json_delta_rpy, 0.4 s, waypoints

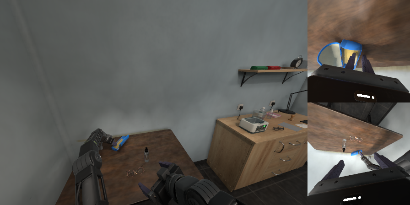R 312 214 287, 30 74 -60, -95 26 -15, 110. L 517 768 26, 53 11 -84, -20 98 0, 24. Camera 51 51 740, 80 48 -35, 52 -86 0

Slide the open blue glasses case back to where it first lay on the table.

{"right": {"position": {"x": 0.0, "y": 0.2, "z": -0.1}}, "left": {"position": {"x": -4.8, "y": -0.9, "z": 25.9}}}
